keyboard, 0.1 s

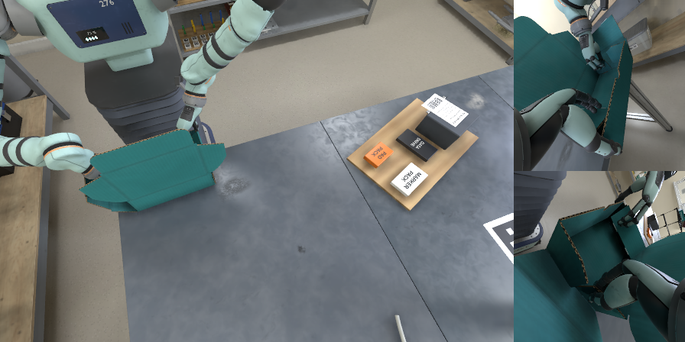R -372 683 311, -8 95 -30, 92 19 33, 0, tips 13 33 104, 18 42 105, 5 43 104. L -218 664 474, -3 100 -7, 37 7 92, 66, tips 12 0 104, 18 -79 106, 4 -78 105. Base. Camera 1483, -1 88 47, 100 2 0

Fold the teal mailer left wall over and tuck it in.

L> s1 q2 x1 middle -1 0 0
